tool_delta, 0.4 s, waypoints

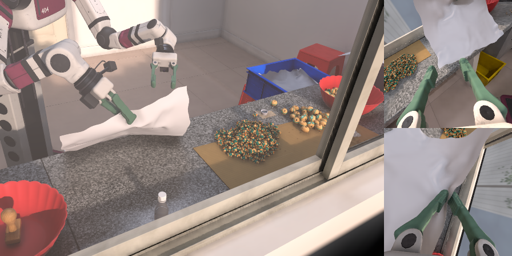R -124 500 770, 70 71 -1, 54 -54 -64, 1. L -56 560 1098, 3 41 -91, -100 0 -4, 50. Camera 1433, 4 56 83, 100 -8 0

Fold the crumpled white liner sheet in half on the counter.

R500500500500500500499 L465499515501499499500
